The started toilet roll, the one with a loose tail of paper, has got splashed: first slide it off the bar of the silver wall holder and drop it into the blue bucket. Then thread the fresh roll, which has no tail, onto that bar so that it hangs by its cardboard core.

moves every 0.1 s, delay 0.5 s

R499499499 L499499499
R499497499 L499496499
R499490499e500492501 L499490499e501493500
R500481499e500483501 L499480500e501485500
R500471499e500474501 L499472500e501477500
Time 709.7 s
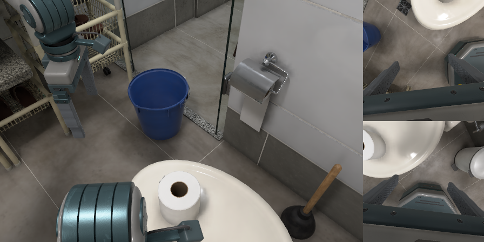C550 R487636277500600500499500400128e483567192 L447630368500600500499500400128e380553418

R499467499e500471501 L499467500e501474500
R499467500e500471501 L499467499e501473500
R499471500e500473501 L499470499e501475500
R499474500e500476501 L499474499e501477500
R499478499e500479501 L499477500e501480500
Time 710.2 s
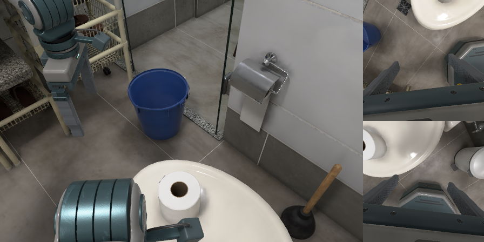C550 R487633277500600500499500400128e483565192 L447627368500600500499500400128e380551418

R499483499e500483501 L499483500e502482501
Re500489501 Le502490501
hold
hold
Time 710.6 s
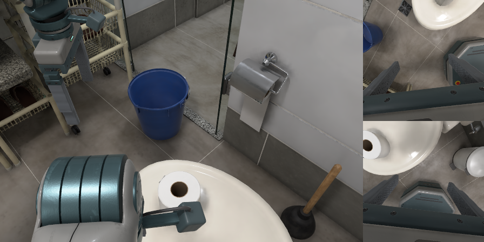C550 R487623277500600500499500400128e483555192 L447617368500600500499500400128e379541418

hold
hold
hold
L503499500500500499500
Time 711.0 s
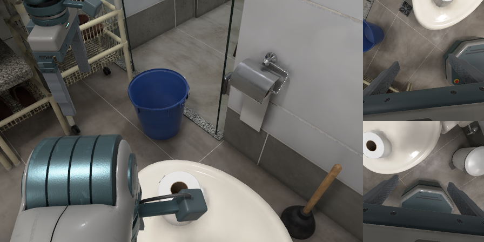C550 R487617277500600500499500400128e483549192 L447611368500600500499500400128e379534418

L512499504501499496500
L526498510502497492500
L542497516502495488500e509525502
L558495523503493483500e511535503
L571493529504491480500
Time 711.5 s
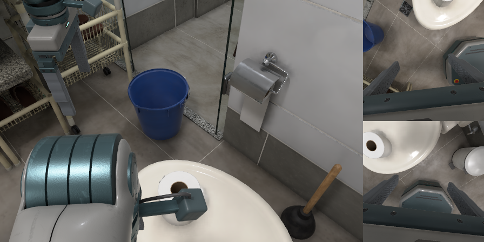C550 R487617277500600500499500400128e483548192 L447611368500600500499500400128e380534418

L581489536505489477500
L588485541506487475500
L592480545506485473500
L592476548507484473500e533550492
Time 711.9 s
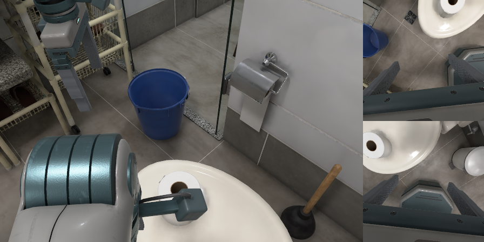C550 R487617277500600500499500400128e483548192 L457611372509600502503501400128e381538419

L589473549507483474500
L583472548507482475500
L576472544507482477500
L567473540507482479500
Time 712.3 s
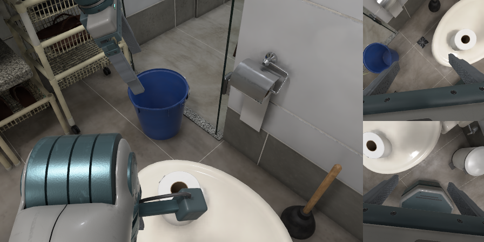C550 R487617277500600500499500400128e483548192 L484608384532594509516504401128e387552419

L558474534507483482500
L549476528506485485500e540527478
L540479522505488487500e536522479
L530483517505490490500e529517482
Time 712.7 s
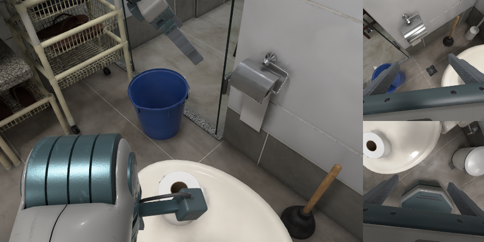C550 R487617277500600500499500400128e483548192 L512600401553581523535504407128e399568416

L521487512504492493500e521512486
L512491506503495495500
L506495502
hold
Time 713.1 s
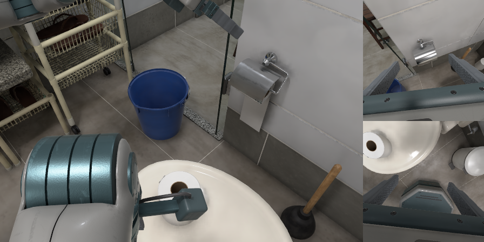C550 R487617277500600500499500400128e483548192 L531593412562569539552501415128e413578410

hold
hold
hold
hold
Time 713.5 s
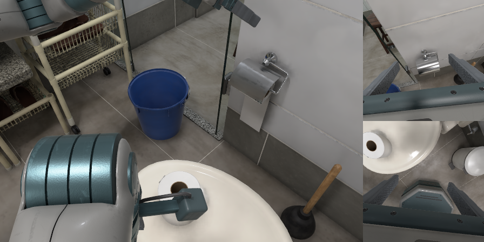C550 R487617277500600500499500400128e483548192 L538589416563562546559500419128e421583405

L499497499
L498496499
hold
L498497499
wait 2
R499500499 L499499499
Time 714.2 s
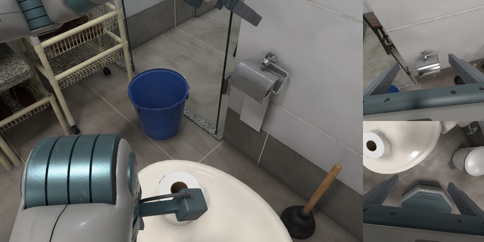C550 R487617277500600500499500400128e483548192 L539589416563562547559500420128e421583405

R499502499e500505501 L499501499e502504499
R499507499e500509501 L499506499e502509499
R500513499e500515501 L499512499e502515499
R500519499e500521501 L499518499e502521499
R500524500e500527501 L499524499e502527499
R499530500e500531501 L499529499e501531499
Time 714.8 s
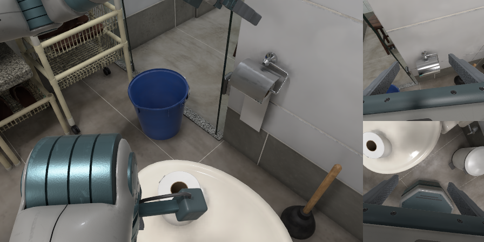C550 R487617277500600500499500400128e483548192 L538589416563562547559500420128e421583405

R499535500e500534501 L499534499e500533499
R499535499e500534501 L499534499e500533499
R499531499e500533501 L499531499e501532499
R499529499e500532501 L499529500e501531498
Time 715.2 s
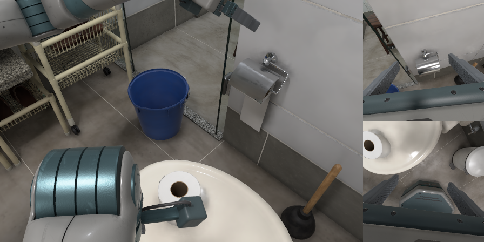C550 R487622277500600500499500400128e483552192 L538594416563562547559500420128e421587405

R499525499e500528501 L499525500e502528498
R499524500e500526501 L499523499e502526499
R500525500e500527501 L499524499e502527499
R500525500e500528501 L499524499e502527499
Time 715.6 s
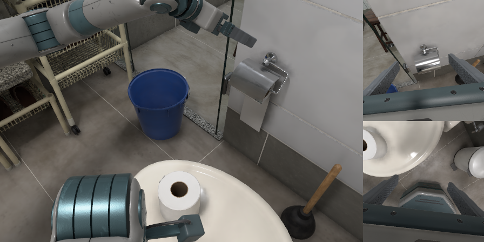C550 R487633277500600500499500400128e483563192 L538605416563562547559500420128e421597405

R500526499e500528501 L499526499e502528499
R499527499e500529501 L499526499e502529499
R499527499e500529501 L499526499e502530499
R499528499e500530501 L500528500e502530499
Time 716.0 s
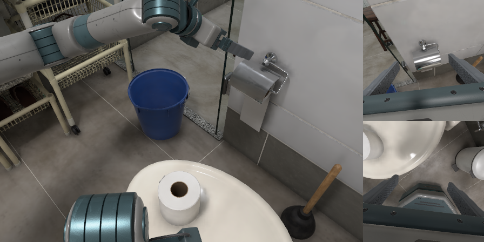C550 R487642277500600500499500400128e483572192 L538614416563562547559500420128e421606405

R499527500e500530501 L500527500e502530499
R499529500e500531501 L499529500e501531499
R500528500e500531501 L499527499e501530499
R500528499e500530501 L499527499e501530499
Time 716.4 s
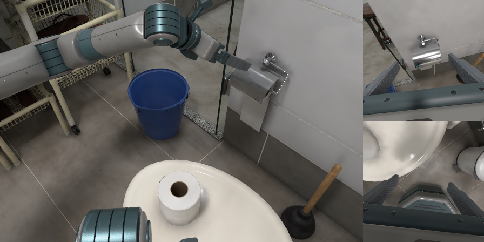C550 R487651277500600500499500400128e483581192 L538623416563562547559500420128e421615405

R500527499e500529501 L499526499e502529499
R499526499e500529501 L499525499e502529499
R499523500e500527501 L499522499e503528499
R499518500e500522501 L499517500e503524499
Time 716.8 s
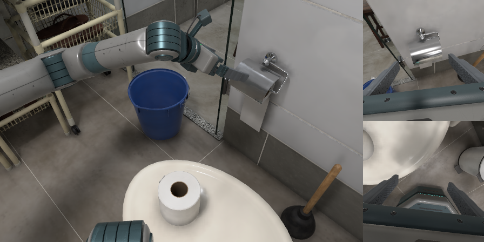C550 R487661277500600500499500400128e483590192 L538633416563562547559500420128e421625405

R499512499e500516501 L500511500
hold
R499502499
hold
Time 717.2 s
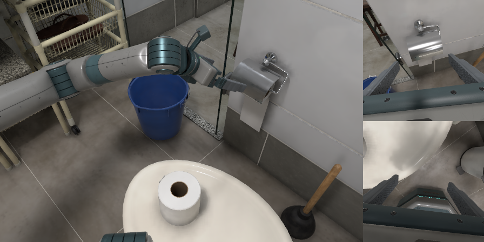C550 R487670277500600500499500400128e483600192 L538642416563562547559500420128e421634405

hold
L503508500502499497500
L506518502505497493500
L511530504509496489500
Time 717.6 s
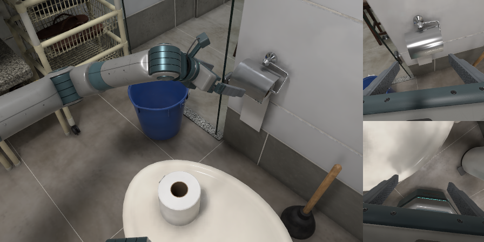C550 R487674277500600500499500400128e483605192 L538646416563561547559500420128e421640405

L514538506512495485500
L516543506514494483500
L516545506515494482500
L519545508515494482500
L522543512514495484500e506542471
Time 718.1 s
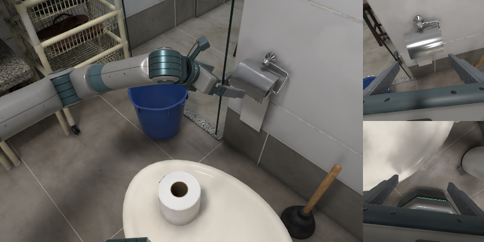C550 R487674277500600500499500400128e483606192 L539648416564559549560500420128e421642404

L527536519511496487500e515531471
L532528525508497491500e522519474
L534520530
L535514531
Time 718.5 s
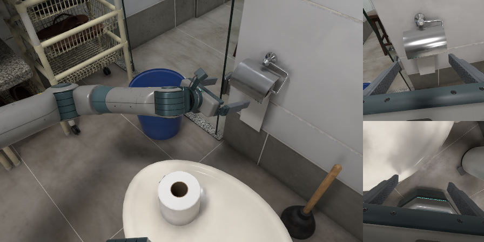C550 R487674277500600500499500400128e483606192 L545662419569540560566500425128e418654400

L532508530
L528506527
L523504523
L519502519
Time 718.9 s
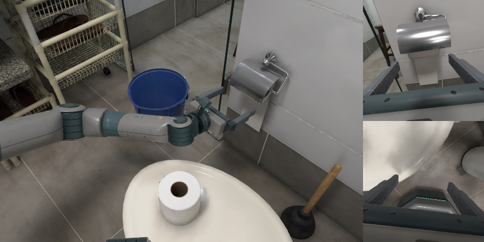C550 R487674277500600500499500400128e483606192 L553675425570520568570500428128e422665392

L512500512
L506498507500500500500
hold
hold
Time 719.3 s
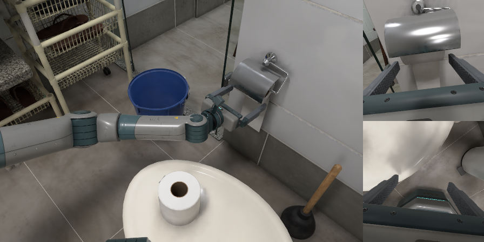C550 R487674277500600500499500400128e483606192 L564680435570518569570500429128e432665385

hold
hold
hold
hold
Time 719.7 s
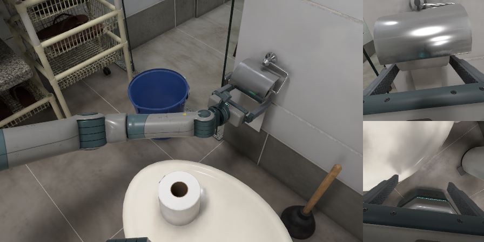C550 R487674277500600500499500400128e483606192 L569681440570518569570500429128e437663382

hold
L500497500
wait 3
L499498499500500500460
L499498499500500500460
L499498500500500500460
L499499500500500500480
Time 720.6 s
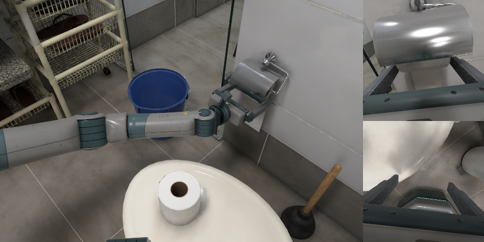C550 R487674277500600500499500400128e483606192 L569681440570518569570500429128e438663382

L499497500
L499491500
L498484501
L491483508
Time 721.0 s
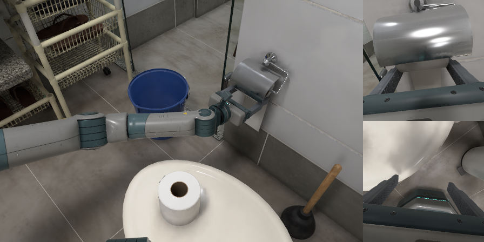C550 R487674277500600500499500400128e483606192 L569681440570518569570500429097e438663382

L482487516
L473492525
L469495529501501499500e470494525
L465497532
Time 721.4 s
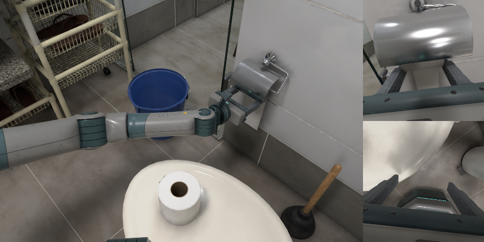C550 R487674277500600500499500400128e483606192 L569680441570518569570500429082e438663383

L464497533
L464497534500500500500
L464497534
L464496533500499500500
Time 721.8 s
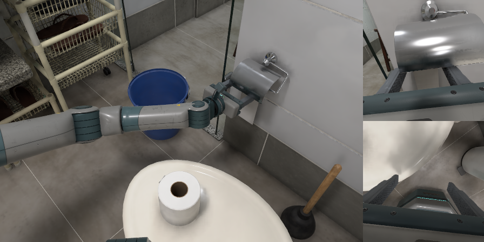C550 R487674277500600500499500400128e483606192 L563677446570518569570500429081e433661387

L463494533500498500500
L459486534498493501500
L454477535496488501500e477477521
L449468536495483502500e480471521
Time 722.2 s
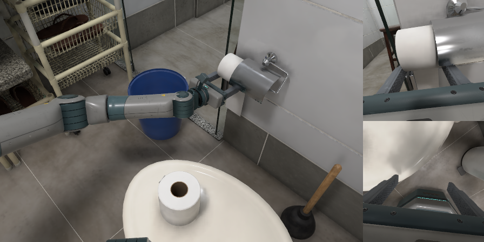C550 R487674277500600500499500400128e483606192 L552676457571517568570500428081e421659396

L446466536494480502500
L445468536493479502500
L445474535492478502500
L446481533492477503500
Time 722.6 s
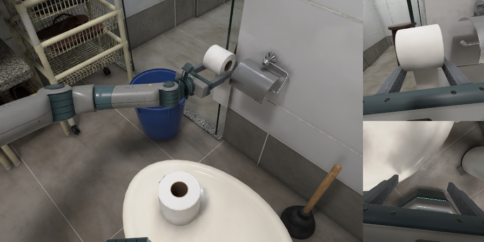C550 R487674277500600500499500400128e483606192 L539674468568519571573499431081e411655403

L448488531492476503500
L450494529492476503500
L451497528492476502500
L452499527492476502500
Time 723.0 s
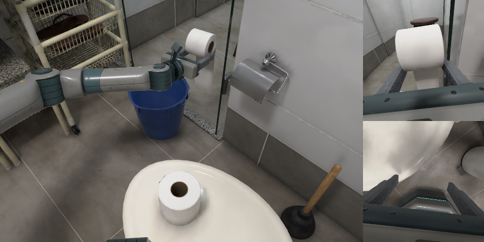C550 R487674277500600500499500400128e483606192 L521664480551525583586496449081e404645409

L453500526492476502500e518498495
L453501525492476503500e520497494
L453505523492476503500e522497493
L455517520492478502500
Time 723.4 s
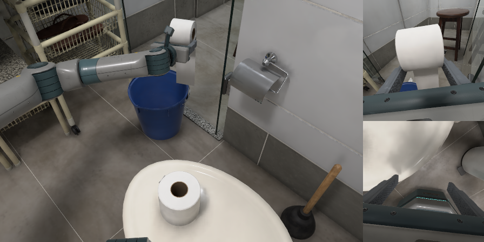C550 R487674277500600500499500400128e483606192 L505661490527534590596495473081e403641411

L460530516492480502500
L471545509493485501500
L482554502495490501500
L491559495496494500500
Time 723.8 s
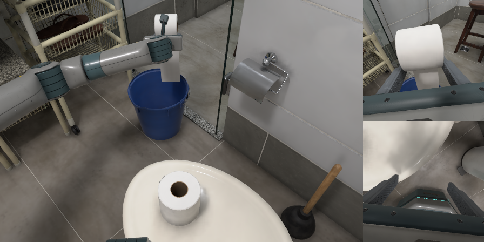C550 R487674277500600500499500400128e483606192 L489661499502543590600496500081e407640410

L496561492497497500500
L499561491497499499500
L501562491
L501562491497500499500
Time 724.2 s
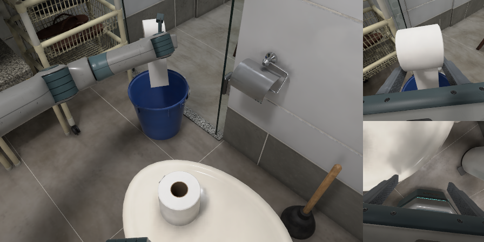C550 R487674277500600500499500400128e483606192 L477672504482551584598499521081e414641408

L501562490
L501558491497501500500
L502553491497501499500
L501543493
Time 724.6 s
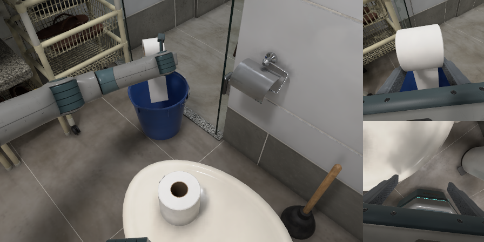C550 R487674277500600500499500400128e483606192 L476693502479555581597500525081e417649403

L500531494
L500518495
L500507497
hold
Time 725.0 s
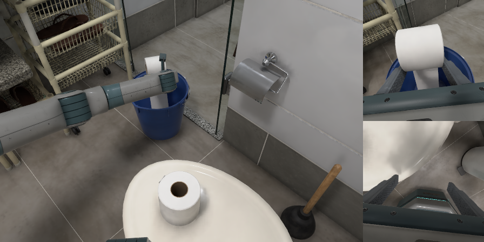C550 R487674277500600500499500400128e483606192 L477714500479557579597500525081e423656397

hold
hold
hold
L499497499500500500540
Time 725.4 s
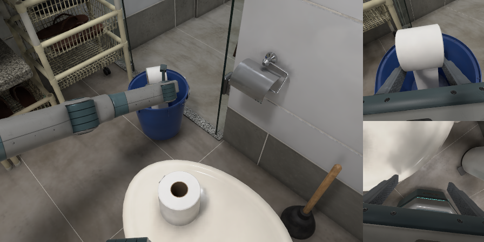C550 R487674277500600500499500400128e483606192 L477725498480559579597500524081e429658392

L499497499500500500540
L499497499500500500540
L499498499500500500517
hold
hold
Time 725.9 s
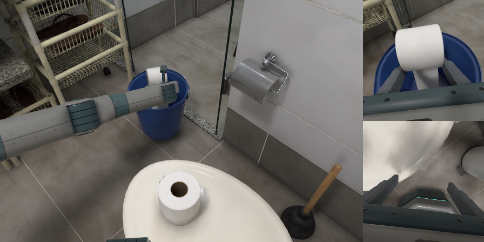C550 R487674277500600500499500400128e483606192 L477725498480559579597500524081e430658392

hold
hold
hold
hold
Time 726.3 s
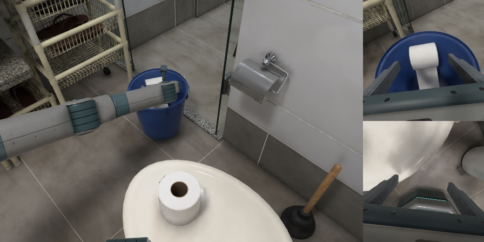C550 R487674277500600500499500400128e483606192 L477725498480559579597500524128e430658392

L498498498
hold
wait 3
L499487497
L500476495
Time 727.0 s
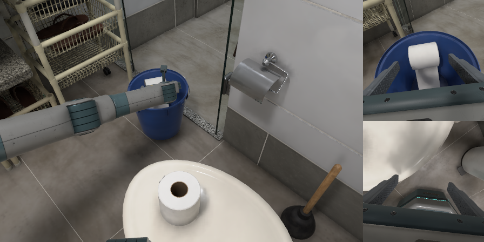C550 R487674277500600500499500400128e483606192 L477725498480559579597500524128e430658391

L501460491e471496519
L503449487500501500500
L506439482500503500500
L510435478499505500500
L513434473499507500500
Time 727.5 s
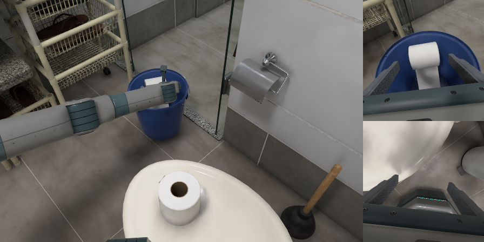C550 R487674277500600500499500400128e483606192 L477724498480559578597500524128e429658392

L516434470499508501500
L518435468500510501500
L520436466500511501500
L521437466500511501500e496480510
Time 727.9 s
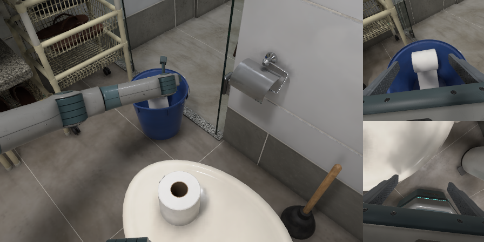C550 R487674277500600500499500400128e483606192 L478710494481558579597500523128e418656399

L521438465499512501500
L522440462499513501500
L524441459499514500500
L525446455499516500500
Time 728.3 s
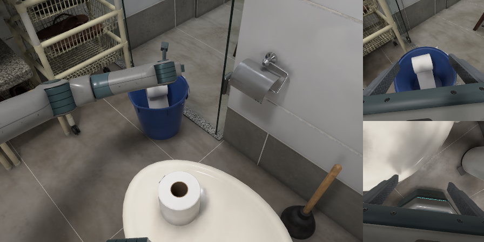C550 R487674276500600500499500400128e483606192 L484689485488559580599500514128e410651405

L527449452500518500500
L528454447500521501500
L529459444499523501500
L529466442499524501500e507492500
